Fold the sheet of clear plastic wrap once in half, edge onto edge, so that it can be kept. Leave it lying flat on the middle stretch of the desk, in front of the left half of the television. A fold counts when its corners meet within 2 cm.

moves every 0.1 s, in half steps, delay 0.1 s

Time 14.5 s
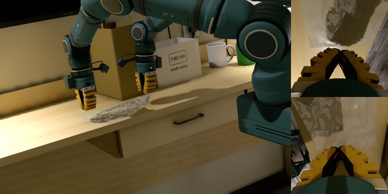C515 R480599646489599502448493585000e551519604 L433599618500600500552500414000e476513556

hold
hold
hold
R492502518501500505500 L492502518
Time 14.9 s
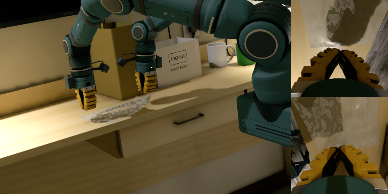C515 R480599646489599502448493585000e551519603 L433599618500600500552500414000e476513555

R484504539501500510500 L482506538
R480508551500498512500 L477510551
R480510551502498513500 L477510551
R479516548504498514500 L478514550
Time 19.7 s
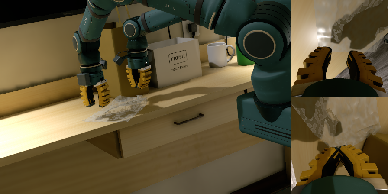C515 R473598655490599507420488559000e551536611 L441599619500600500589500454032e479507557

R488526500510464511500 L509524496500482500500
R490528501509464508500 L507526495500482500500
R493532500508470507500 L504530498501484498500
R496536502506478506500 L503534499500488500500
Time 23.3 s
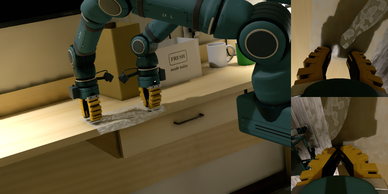C515 R484604628494600505448493585000e549512589 L436604615496600506552507415032e475511551

R513460498512500512500 L508464482512500507500
L504486493
hold
R499502502
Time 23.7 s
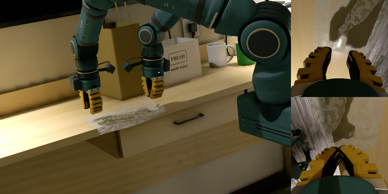C515 R485600627489599510448486584000e552506586 L437599613493599512552513415032e477505546

hold
R507494500502498504540 L503492490505500503512
R519480499512498512540 L514480471514500508500
R531470495517498519540 L524470451521500512500
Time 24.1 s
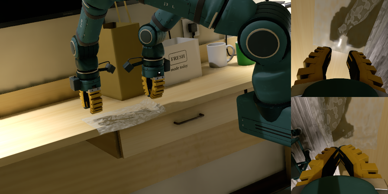C515 R487598628486598513448482584000e553502585 L438598611491598516551518416033e478501543

R534472490520500521540 L531474439524500514500
R529486489517500519538 L532490442522500513500
R523496488516498516500 L531502444519500511500
R515500490512498512500 L524500459514500508500
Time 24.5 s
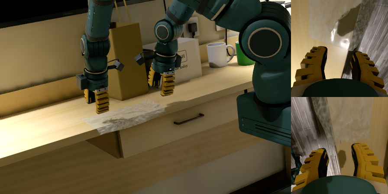C515 R493594625471592525451463579046e559492579 L445594598481593532548537421046e484489533

R507502495506500506500 L512500479
L503502495
hold
hold
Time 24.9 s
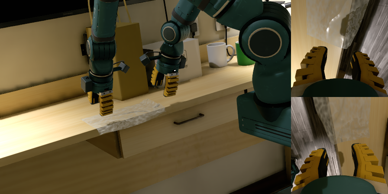C515 R494594625470592527452461579046e559491577 L446594596480592533548539421046e486487532

R501504491507500504500 L503504490510500506500
R501506482511498509500 L508508482519500511500
R503508479513498510500 L514512480521502512500
R502506485511498509500 L511508485519502511500
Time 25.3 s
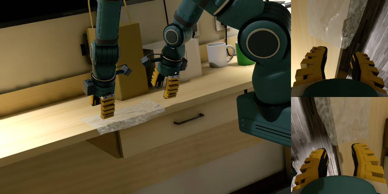C515 R494595622465588532454454576046e559491573 L448596593475587542545549426046e489483536

R502510489512500507500 L507508488517500510500
R501510487513500510500 L505512484521498512500
R503514483515498511500 L507518483526500515500
R504518486516498512500 L507524483529500517500
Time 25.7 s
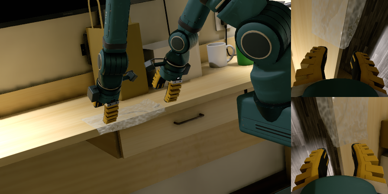C515 R495597619459583539456445571046e558493567 L449598591467577555540564434046e492483544

R500520488518498513500 L506528485529500517500
R501520491520498514500 L504528489531498518500
R501522494518498513500 L502528492530500520500
R500524496518498513500 L503530495530500520500
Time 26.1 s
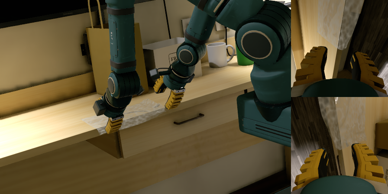C515 R495602618451573548461433563046e555498559 L450604588458559569531581449046e485492548

R500522496518498513500 L502530497531500518500
R501522498518498513500 L501528498531500518500
R499520502517498515500 L499524502531500518500
R498520503517498515500e485550463 L499522502531500518500
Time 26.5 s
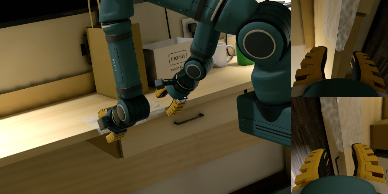C515 R495606617444561556467422553046e552506553 L450610588452538579519593468046e476507549

R497518501516498512500e487548462 L498518503528500516500
R500512500512500507500 L499512502519500511500
R501504503507500504500
R499500502 L502502501503500502500
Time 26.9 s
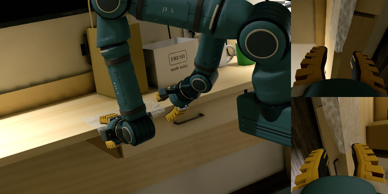C515 R494609618440553560472416546046e550513548 L450612588449522583511597481046e472517549

hold
hold
hold
Re500492516
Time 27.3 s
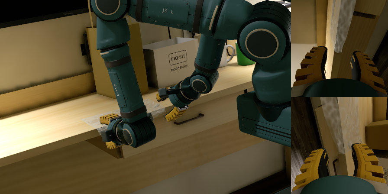C515 R494609618440553560472416546046e550513548 L450613588449522583511598481046e472517549

Re500480535
Re499474553
Re500472563
Re502472568
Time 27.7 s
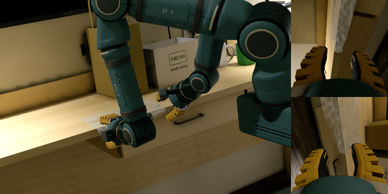C515 R494608618440553560472416546046e550509557 L450612588449522583511598481046e472517549

R500502500500500500488e503480567 L499500502500500500488
R499506502509500505500e495504536 L498502503
R496516502517500510500 L496504507
R494520503524500514500 L492506509
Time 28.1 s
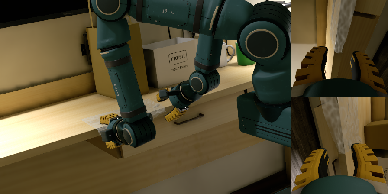C515 R494610618439548563475412541035e549509564 L450613589449522583511598481036e472518549

R493518508527500518500 L488506516
R493512512527500518500 L488504521
R491510516528500516500 L488502525
R490508517521500512500 L486500524
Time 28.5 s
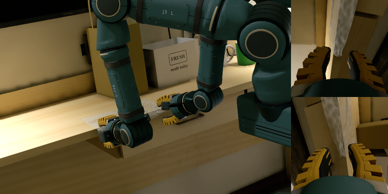C515 R492613620434528570486404524035e545522560 L447614593449522583511598481035e472519551

R489506519512500507500 L485500526
R489502519505500503500 L487500522
R492500514 L491500516
R495494509e500500500 L496494507
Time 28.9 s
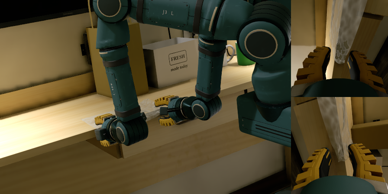C515 R490614624433521571489402519035e544526561 L445614597449522583511598481035e473519553

R499488502 L500486500
R502486497 L505482491
R504486493 L508482486
R503490495 L509488489
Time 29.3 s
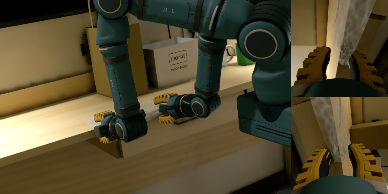C515 R491611623433522571489402519035e545524560 L446610595449522583511598481035e474516552

L503494495
hold
hold
R500510500 L500510500
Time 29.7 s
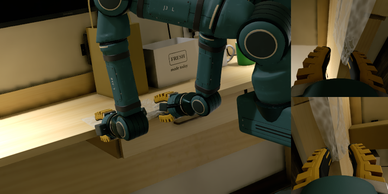C515 R491610623433522571489402519035e545523559 L446610595449522583511598481035e474515551

R501518498 L500518500
R501520498 L499522502
R500512500 L497516505
R497506505 L494508510
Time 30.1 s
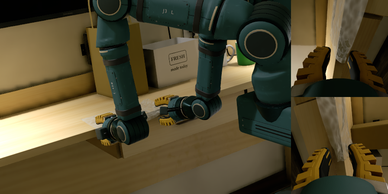C515 R491614623434521572489402519035e544526560 L446614596449522583511598481035e473519552

R495502509 L492502514
R496498507 L494498510
R498494503 L498494503
R500486500 L501488498
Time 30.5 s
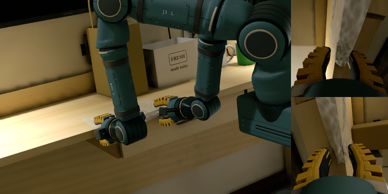C515 R490613624433522571489402519035e544526561 L444613597449522583511598481035e473518553

R501482498 L501482498
R501486498
L500494500
hold
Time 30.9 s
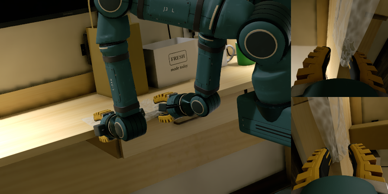C515 R490611624433522571489402519035e545524560 L445611597449522583511598481035e474516552

hold
hold
R500500500500500500465 L500500500500500500464
hold
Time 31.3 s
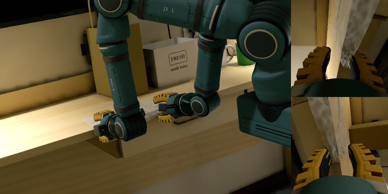C515 R490611624433522571489402519035e544524560 L445611597449522583511598481035e474516552

hold
hold
hold
hold
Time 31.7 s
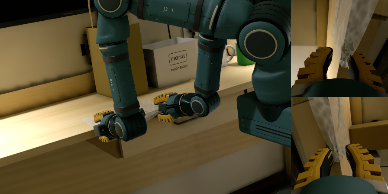C515 R490611624433522571489402519002e545524560 L445611597449522583511598481005e474516552

hold
hold
hold
hold
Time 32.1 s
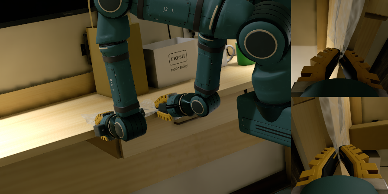C515 R490611624433522571489402519000e545524560 L445611597449522583511598481000e474516552

hold
R499484502488500493500e509466505 L499488502488500493500
R498466503476500486500 L498474503476502486500
R497454505470500485500 L498464508469502482500
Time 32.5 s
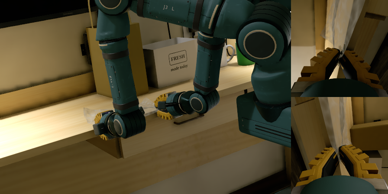C515 R490608624435530570484405526000e546517562 L444609598451530582515595474000e476510552

R499458506467502481500 L497466510467500481500
R494462510467502481500 L492470514467500481500
R494464510467500481500 L491470516467502481500
R494466515467500481500 L489470519466502480500
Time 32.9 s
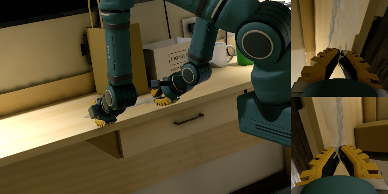C515 R489599626442556559471418549000e553501570 L443601601458557571529582451000e484495552

R493470517467502481500 L490474522466500480500
R491474520467502481500 L490478522467500481500
R489478519466500482500 L490482522469502482500
R491486516474500485500 L491488520474502485500
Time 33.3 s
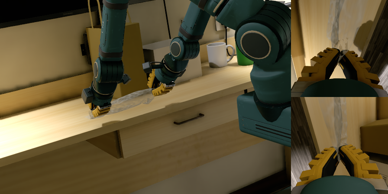C515 R487594629449573547463433564000e557495576 L441597605467574558537567436000e489488549

R493490512481500489500 L491494516478500490500
R495496509484500491500 L496502511482500492500
R496494511484502491500 L496500511484500491500
R492498514483502490500 L489494515483500493500
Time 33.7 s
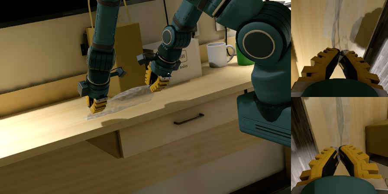C515 R486593632456582536458446573000e556495575 L440597608473584547542554427000e484491541

R488498516476500486500 L481490517477500489500
R488502525470500485500 L485496526471502483500
R487506530468500483500 L487504530468502479500
R490508522474500485500 L491506523475502483500
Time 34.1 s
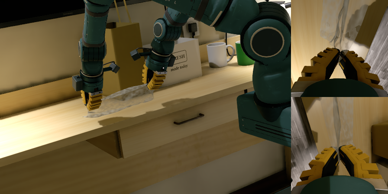C515 R483593636465591521454463581000e554500581 L436596612482593531546536419000e476501535

R495504513484500491500 L496504514486500492500
hold
R499500497500500500500
R500500500 L501500498
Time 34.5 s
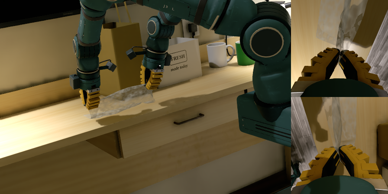C515 R483593637468594515453471583000e553503584 L436596613485595526547530417000e475504537

hold
L500500500
hold
hold
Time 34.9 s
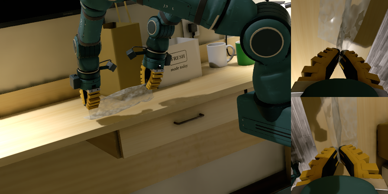C515 R483593637468594515453470583000e553503584 L436596613485595526547530417000e475504537

hold
hold
R495508516493500496500 L495506516488502493500
R491518532486502492500 L491514532476502486500
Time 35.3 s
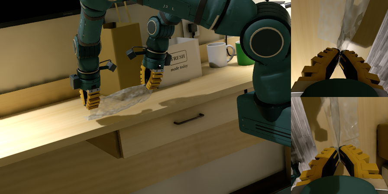C515 R483593638469594514453472583000e553504585 L436596614486596523547527416000e475505539

R488528544480502491500 L490522545471502483500
R488528540480502491500 L490524541470500485500
R489528535480500491500 L492522537470500485500
R490532533481500489500 L493526535470502485500
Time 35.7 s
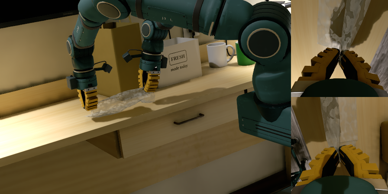C515 R480599646476597502452487587000e550515596 L433601622498600503549503413000e473518554

R491538532481502489500 L492530533470502485500
R493536524483502493500 L494530526471502486500
R496524514489500496500 L498520515482500492500
L500508504492500498500
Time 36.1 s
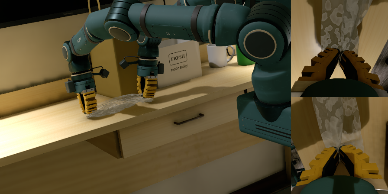C515 R479606651482598491452500588000e550529607 L432607628509598485547482413000e477535570

hold
hold
hold
hold
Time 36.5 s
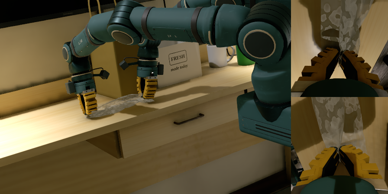C515 R479606651482598490452500588000e550530607 L432606628508598484547482414000e477535571

hold
R500500500500500500516 L499500502500500500516
hold
L500500500
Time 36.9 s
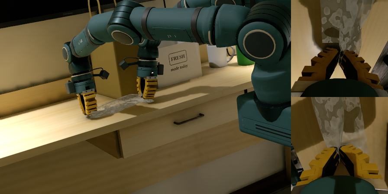C515 R478606651482598490452500588005e550530607 L432606628508598484547482414000e477535571

hold
hold
hold
hold
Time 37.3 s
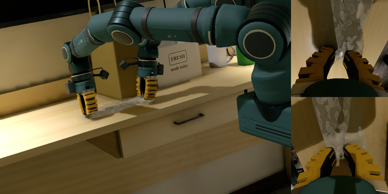C515 R479606651482598490452500588018e550530607 L432606628508598484547482414018e477535571

hold
hold
hold
hold
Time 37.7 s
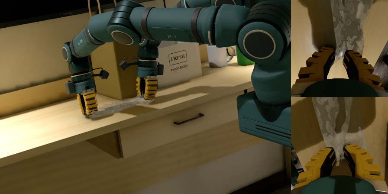C515 R479606651482598490452500588018e550530607 L432606628508598484547482414018e477535571

L499498502
L497488505505500503500
L498476508511500504500
L500464507515500506500
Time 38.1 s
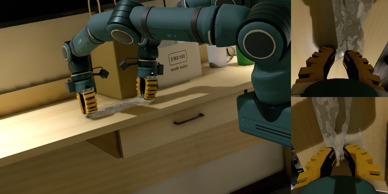C515 R478606651482598490452500588018e550530607 L432604628507599487547486413018e477532569

L504458505515500506500
L508456502516500509500
L510460499516500509500
L508474498
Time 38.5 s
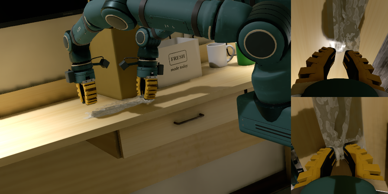C515 R479606651482598490452500588018e550530607 L433595629501600498548498412018e476521562

hold
hold
hold
hold
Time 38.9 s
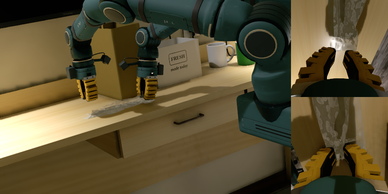C515 R479606651482598490452500588018e550530607 L434594629500600499548499412018e476519561

hold
hold
L500500500502500501500
hold
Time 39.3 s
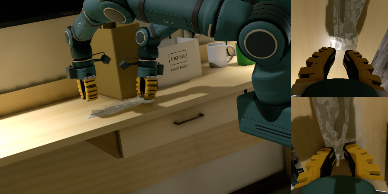C515 R479606651482598490452500588018e550530607 L434594629500600500548500412018e476519561

L500500500500490500540
L500500500500458500540
L500500500500426500540e502496504
L500498500500402500540
